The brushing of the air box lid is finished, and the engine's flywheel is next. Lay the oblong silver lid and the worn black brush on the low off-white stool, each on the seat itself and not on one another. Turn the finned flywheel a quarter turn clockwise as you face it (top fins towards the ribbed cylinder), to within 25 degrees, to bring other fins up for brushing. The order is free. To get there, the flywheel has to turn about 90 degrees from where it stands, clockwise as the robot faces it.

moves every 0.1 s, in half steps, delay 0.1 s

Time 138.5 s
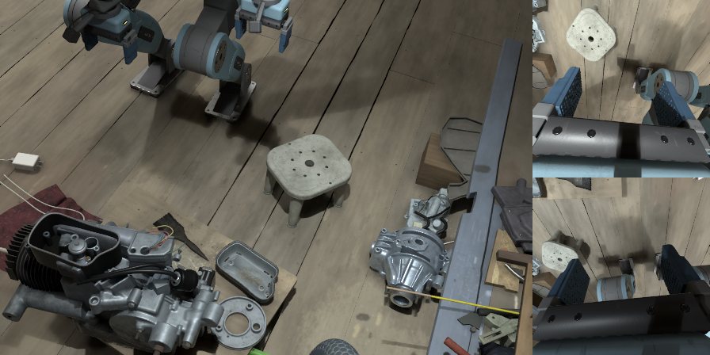C549 R423711524500600500408500540094e339666579 L509697525500600500408500540094e601656564

hold
R500506500 L500506500
R500516500e500516500 L500516500e500516500
R500526500e500528500 L500526500e500528500
R500524500e500526500 L500524500e500526500
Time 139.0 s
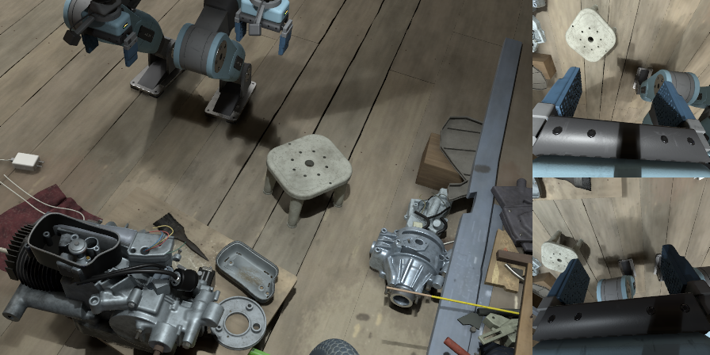C549 R423713525500600500408500540094e339668579 L509700525500600500408500540094e601657565

hold
hold
hold
hold
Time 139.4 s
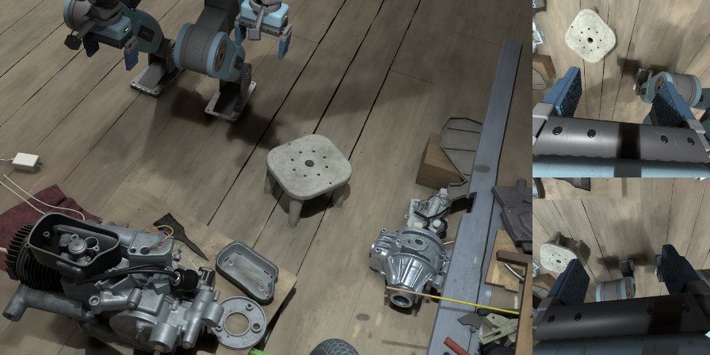C549 R423715525500600500408500540094e339671579 L509702525500600500408500540094e601660565

hold
R496500502 L498506496499498501500
R492498506 L495512490499498504500
R483498509 L490522485497496509500
R476496513 L487532479495494511500
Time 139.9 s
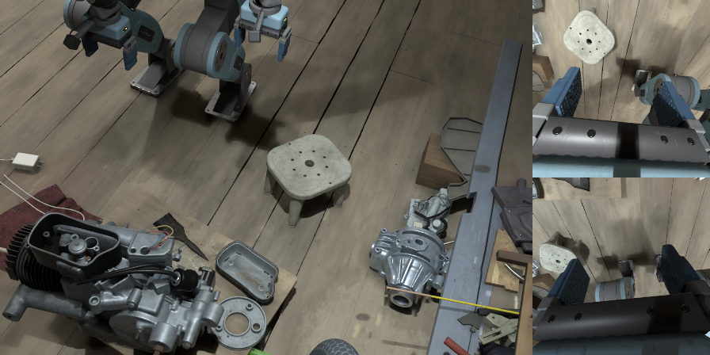C549 R422715525500600500408500540094e338671580 L509703524498600499408499539094e601661565

R469494518 L481542474491490516500
R461494521 L476550467491488519500
R458492524 L475556463491488522500
R455492524 L473560458489488523494
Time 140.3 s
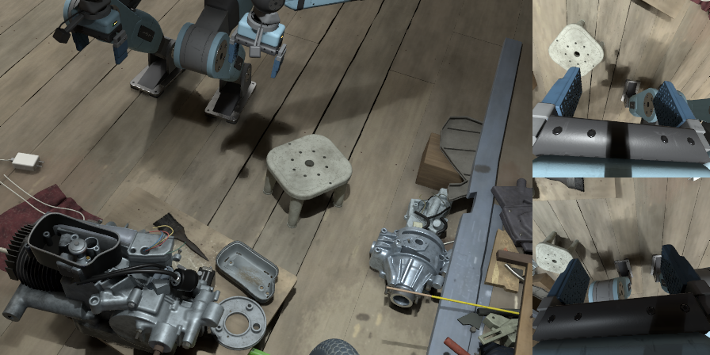C549 R415714529500600500408500540094e331670583 L505712518487599494406490533094e599669568

R454492526 L472560460487486523500
R453492527 L470558459487486523486
R451492528 L472554457488486524500
R453494527e459502532 L475554457488486524491
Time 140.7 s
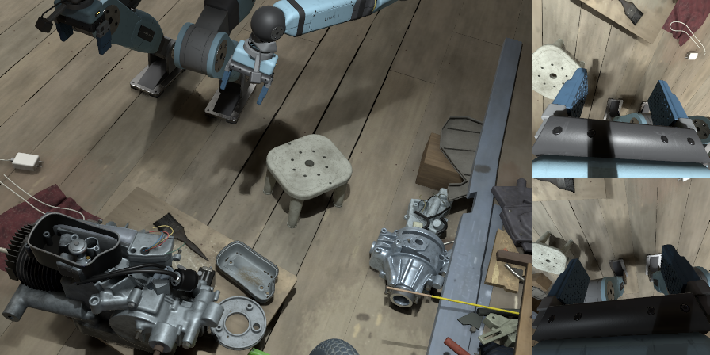C549 R405712535500600500408500540094e321669589 L498725509471594484406476525079e595682573

R454494526 L473554458489486523500
R453494527 L470554459489486523492
R453492527 L470554456487486523500
R454492526 L470556456487486523491
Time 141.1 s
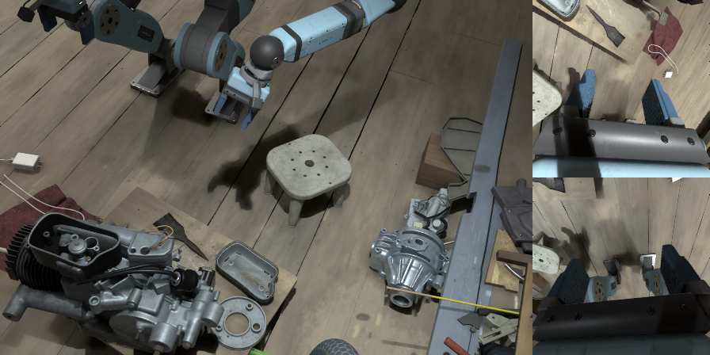C549 R395711541500600500408500540094e312668597 L492738500457586473410460517062e588695578

R455492524 L470556453488486524500
R458492521 L470552453488486524492
R465494520 L470550453488486524500
R474498516 L470550453489486523491
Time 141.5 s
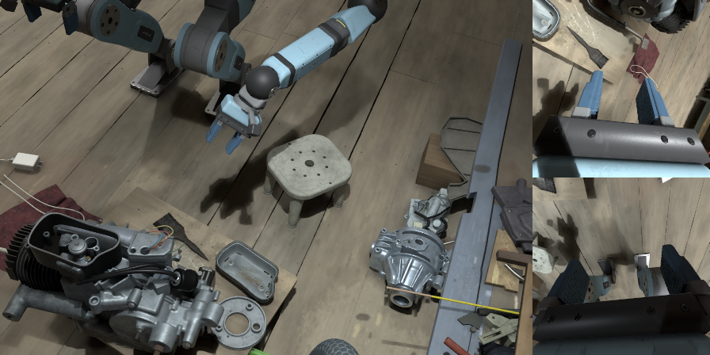C549 R385709547500600500408500540094e303666605 L485750490446574461417446512045e577707582

R482500510 L469548451488486522500
R489500506 L470546450487486523491
L471548449488486524500
L474546454491486522500
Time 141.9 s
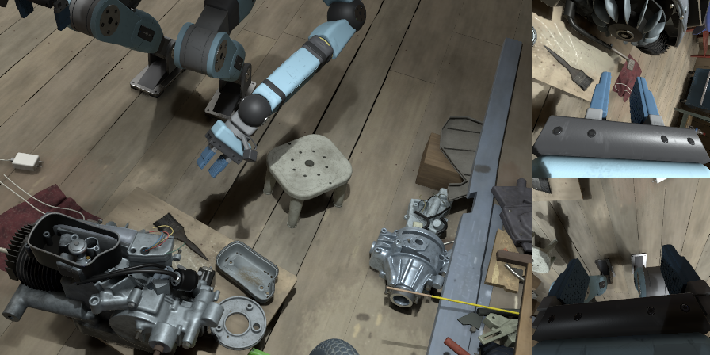C549 R381708549500600500408500540094e300665609 L478761479438560449427433510027e566716582

L484526471493490513500e485498472
L494508489e519476465
Le530468465
Le527470468
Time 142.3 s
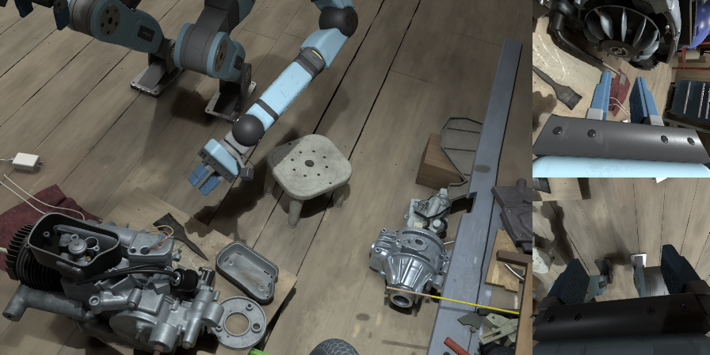C549 R380708549500600500408500540094e300665609 L474767473436551442434426508027e562716576

L491510489497498506494
L476530470493492516500e487478438
L466544454491488522500e473462403
L469544449489486523500
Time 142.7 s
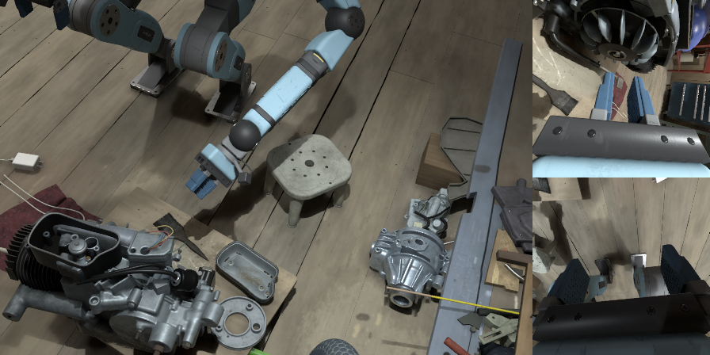C549 R380708549500600500408500540094e300665609 L471771470435546439438422508021e563710566

L470538447491486522500
L467530447489488520500
L466522454491490519500
L472516463495492514500
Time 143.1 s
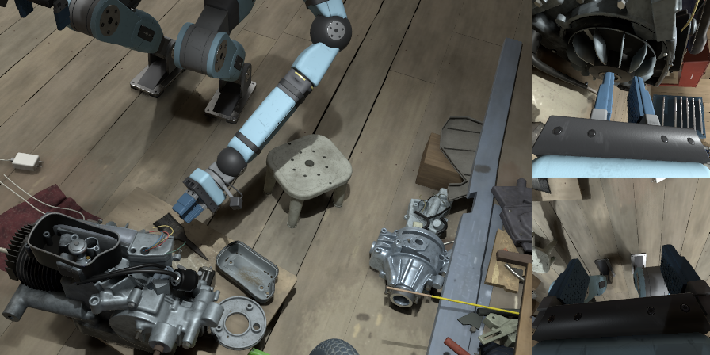C549 R380708549500600500408500540094e300665609 L464779458435529429451413509021e550706548

L479510472496492510500
L484504482496494507500
L490502493
L497500497
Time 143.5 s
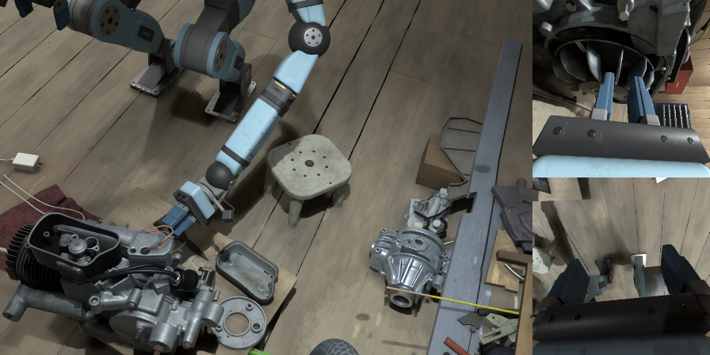C549 R380708549500600500408500540094e300665609 L459781452437520425459409510021e538708545

hold
hold
L497502497
L494504495
L493506490
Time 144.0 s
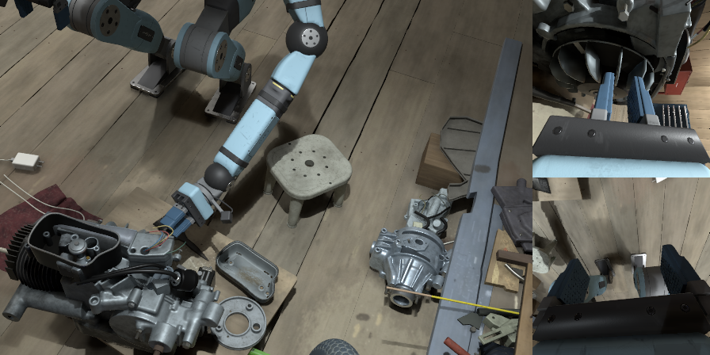C549 R380708549500600500408500540094e300665609 L458782451437520425459409510021e537708545

L491506486
L488508483
L484508482
L482508481
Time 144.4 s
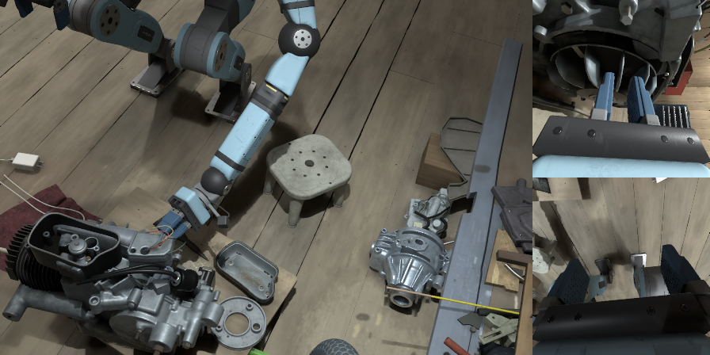C549 R380708549500600500408500540094e300665609 L456783448437520425459409510021e532708543

L484508479
L485506481
L487506485
L491502489
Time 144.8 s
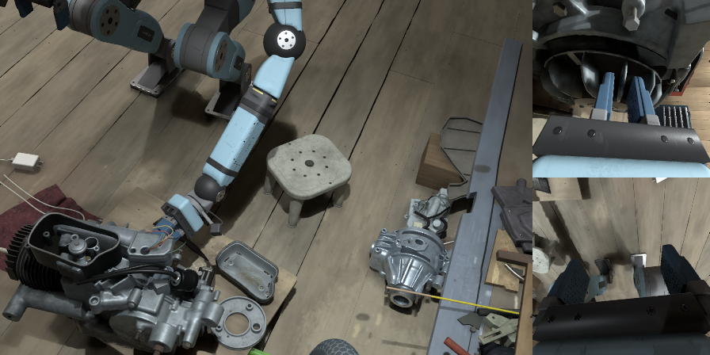C549 R380708549500600500408500540094e300665609 L452785444437520425459409510021e523708540

L493502493
L498500496
hold
hold
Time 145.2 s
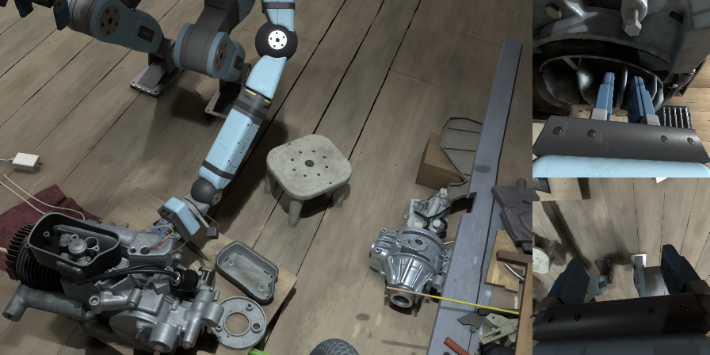C549 R380708549500600500408500540094e300665609 L451785442437520425459409510021e519707539

L500500500500500500479
hold
hold
hold
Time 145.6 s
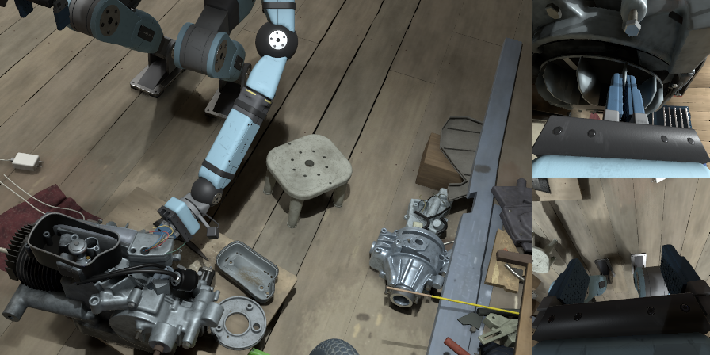C549 R380708549500600500408500540094e300665609 L451785442437520425459409510003e519707539

hold
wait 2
Le499510510
Le498518520
Le496520521
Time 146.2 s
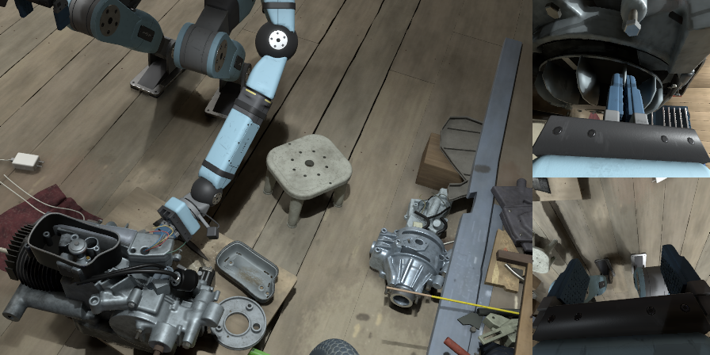C549 R380708549500600500408500540094e300665609 L451785442437520425459409510003e519708540

Le494520521
Le492518520
Le489518520
Le489518520
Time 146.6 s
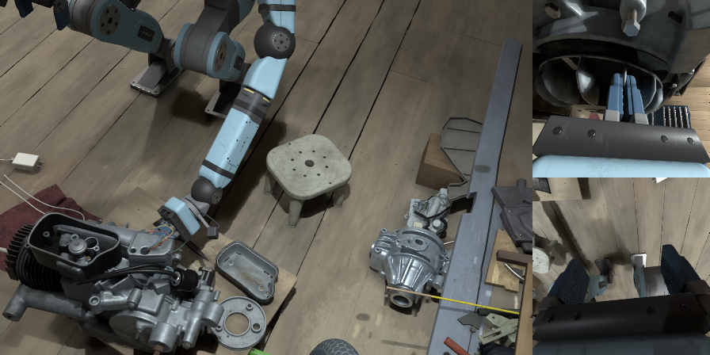C549 R380708549500600500408500540094e300665609 L451785442437520425459409510003e518712544

Le486516520
Le485514519
Le484514518
hold
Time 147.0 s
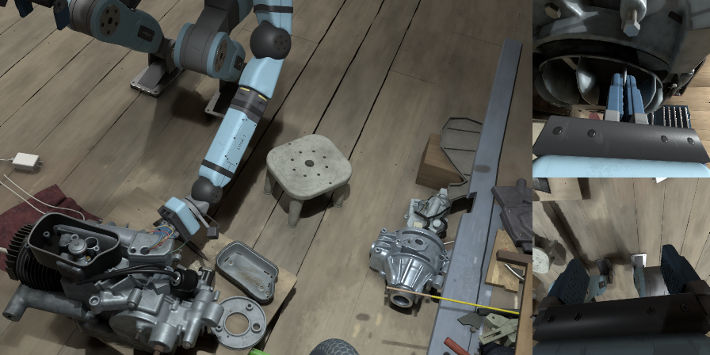C549 R380708549500600500408500540094e300665609 L451785442436520425459409510003e516715548

L500500500498498496500
L497496500498498493500
L496494502495498490500
L493492502495498487500
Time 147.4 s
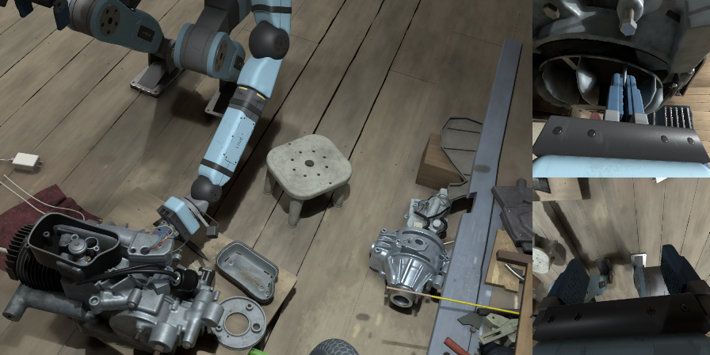C549 R380708549500600500408500540094e300665609 L451785442437521425457410511003e515716550

L492490503495500482500
L490488502495500479500
L489488503495500479500
L487488502494500478500
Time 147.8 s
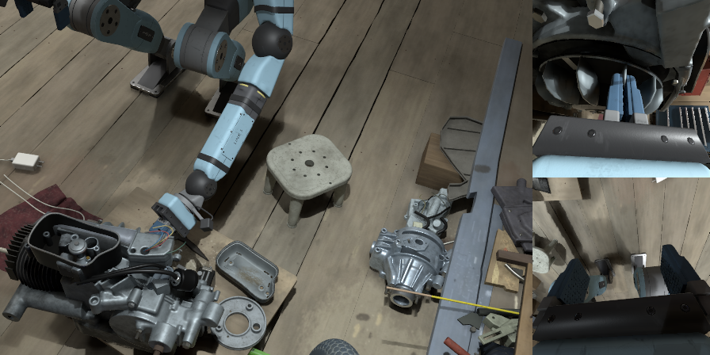C549 R380708549500600500408500540094e300665609 L449783443441526424446417513003e517718553

L487488502494500478500
L486490500494500478500
L486490500494500478500
L486490500494500475500
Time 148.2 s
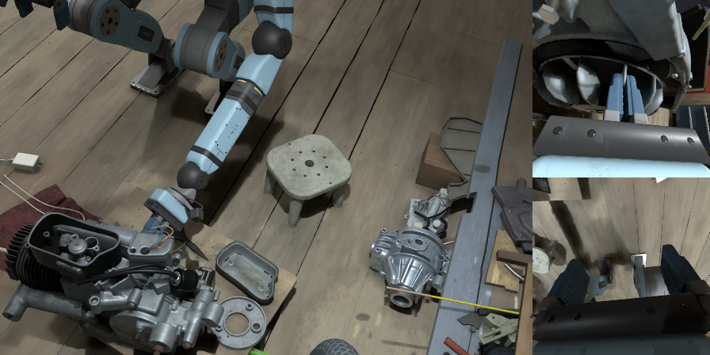C549 R380708549500600500408500540094e300665609 L446780444445533423433428517003e517720556

L484492502494500475500
L484492502494500478500
L484494502495500476500
L484496502494500475500
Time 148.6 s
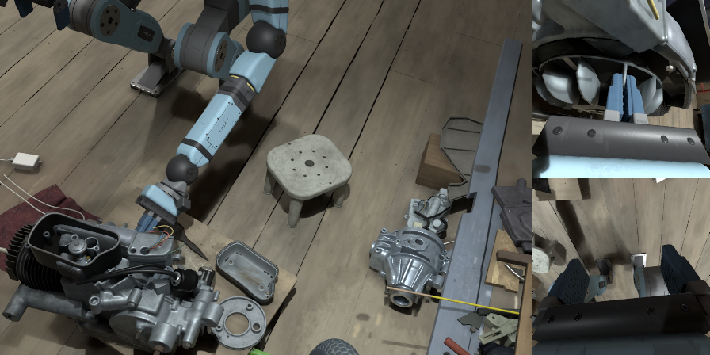C549 R380708549500600500408500540094e300665609 L442778445452538421421441520003e513722559

L483496503494500475500
L483496503494500475500e473506511
L483498503494500475500
L483498503495500476500
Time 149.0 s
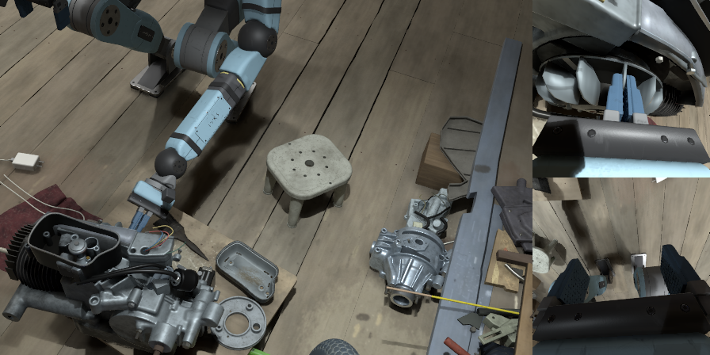C549 R380708549500600500408500540094e300665609 L439777445459543419412458522003e508724562

L483500503495500476500e479500502
L483500503495500476500e487498496
L483500503494500475500e488496492
L483502503494500475500e488494492
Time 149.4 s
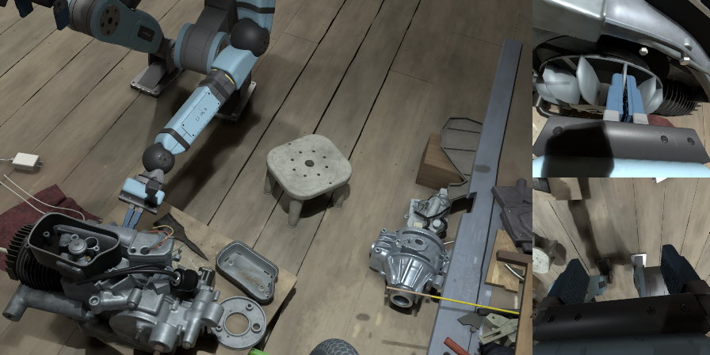C549 R380708549500600500408500540094e300665609 L435777446467545417406474524003e503724564

L485502505495500476500e487494491
L486504503495500476500e486494492
L484504502495500476500e481494494
L484506502495500476500e479494494
